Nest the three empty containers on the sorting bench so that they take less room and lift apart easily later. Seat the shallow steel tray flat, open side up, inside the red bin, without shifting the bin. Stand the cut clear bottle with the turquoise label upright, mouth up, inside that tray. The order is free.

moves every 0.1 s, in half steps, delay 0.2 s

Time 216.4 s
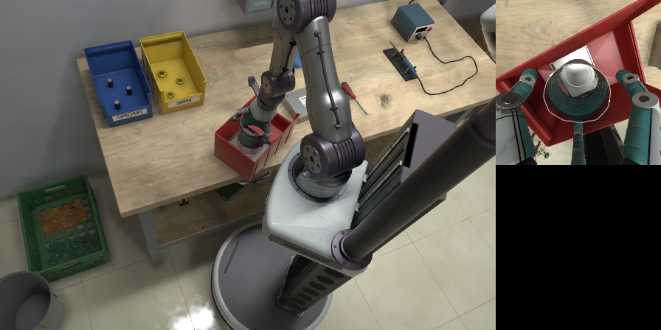C559 R536724420492598517599510494111t500437623i553531623m447530623e545610401

R507408487
R510418484
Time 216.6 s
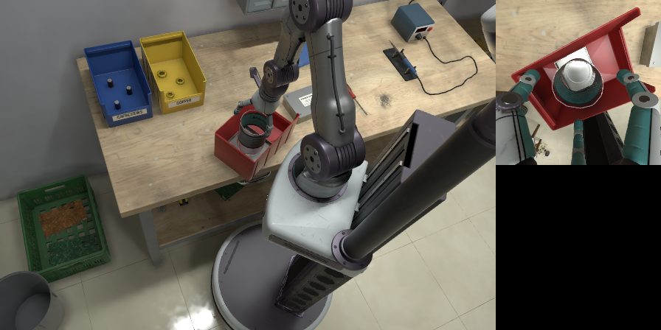C559 R536714419491598517599510494109t500439623i553531623m447530623e550602391

R510438484
R507458487
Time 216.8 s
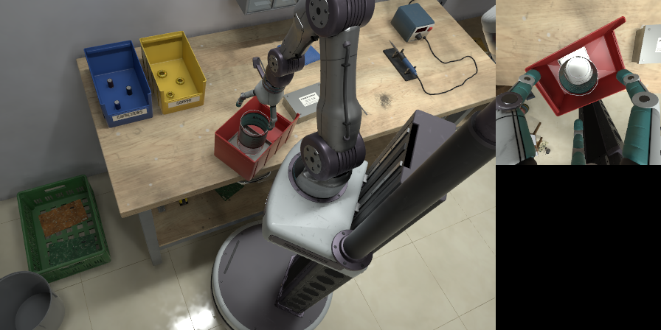C559 R537705417491598518599510494109t500439623i553530623m447530623e555597382

R503478495
hold
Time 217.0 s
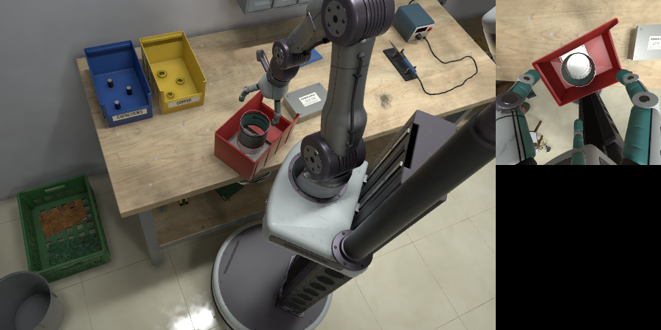C559 R538699416491598518599510494109t500439623i552530623m447530623e558595376

hold
hold
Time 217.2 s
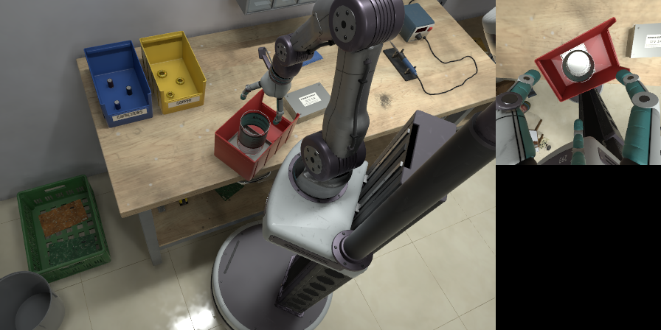C559 R539697415491598517599510494109t500439623i552530623m447530623e558595375

hold
hold
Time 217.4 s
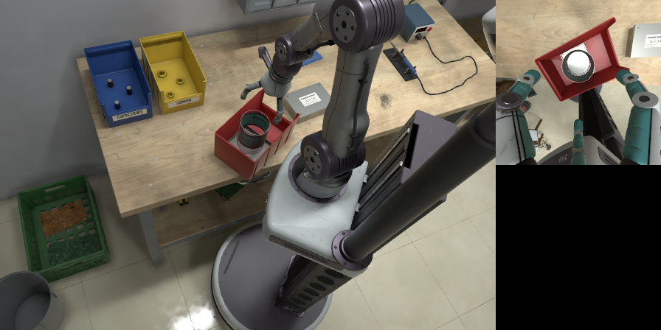C559 R539697415491598517599510494109t500439623i552530623m447530623e558595375

hold
R499502504
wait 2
